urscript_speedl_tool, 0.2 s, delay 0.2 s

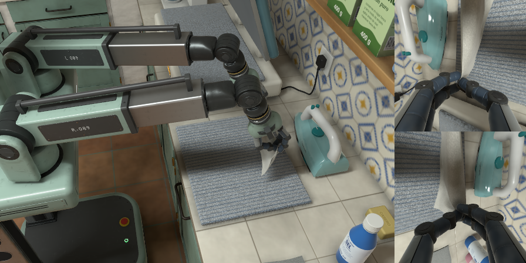R 223 766 673, 42 90 10, 88 -43 21, 0, tips 0 -4 143, 12 2 144, -12 8 146. L 186 767 853, 43 90 10, -88 44 -20, 0, tips 0 6 143, 12 -7 146, -12 -6 146. Camera 1816, 0 72 69, 100 0 0

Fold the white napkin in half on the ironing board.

speedl(in_tool([0.000, 0.000, 0.000, 0.00, 0.00, 0.00]), a=5) # right
rq_move(255) # right
set_thumb([0.000, 0.000, 0.000]) # right
set_index([0.000, 0.000, 0.000]) # right
set_middle([0.000, 0.000, 0.000]) # right
speedl(in_tool([0.000, 0.000, 0.000, 0.00, 0.00, 0.00]), a=5) # left
rq_move(255) # left
set_thumb([0.000, 0.000, 0.000]) # left
set_index([0.000, 0.000, 0.000]) # left
set_middle([0.000, 0.000, 0.000]) # left
